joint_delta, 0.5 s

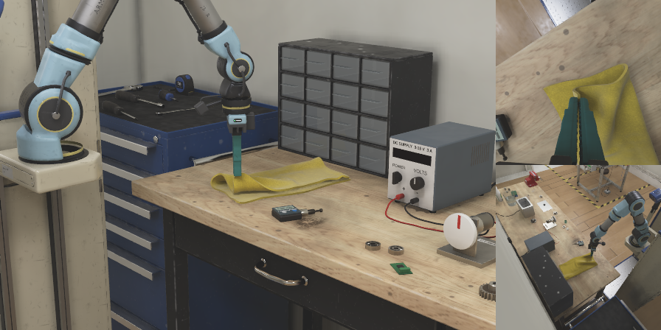R joints 19 23 -2 126 2 30 13, 546 -275 964, 1 0 -100, 58 81 0, 3. Torso joints 723. Camera -633 -1681 1501, 63 73 -28, 76 -65 -1

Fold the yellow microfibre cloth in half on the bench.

R554528503518504453446501
